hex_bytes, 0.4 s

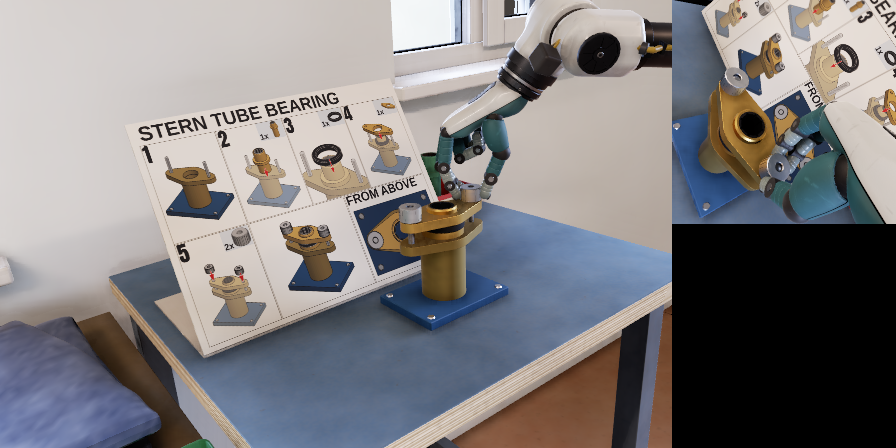R 158 241 752, 0 100 0, -95 0 31, 16, tips 21 30 123, 23 65 125, 5 58 124, -10 43 56, -22 42 51. Base. Camera 383, -3 34 94, 100 9 0

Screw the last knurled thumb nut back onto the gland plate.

8037F980180B7F0B7DFC5800800800800800800800800800800800800800800800800800800
